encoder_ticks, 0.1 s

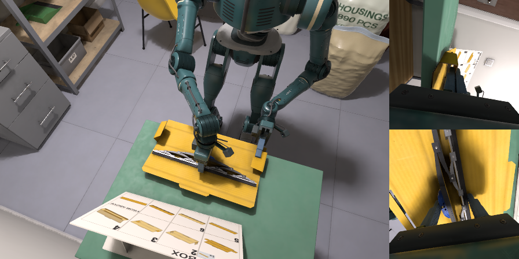R joints 56 -6 -45 53 27 -92 -51, 586 -3 25, 17 0 -98, 98 0 17, 62. L joints -7 20 -28 104 -79 -31 4, 500 178 33, 100 0 0, 0 0 100, 1. Torso joints 384. Base. Camera 906 110 871, -45 -20 -87, -34 94 -4
2680,1981,1539,2654,2353,1003,1464,62,1970,2278,1728,3229,1153,1698,2089,1,384,0,0,2048

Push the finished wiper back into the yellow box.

2680,1980,1539,2654,2355,1000,1464,58,1970,2279,1728,3230,1156,1698,2087,0,384,0,0,2048
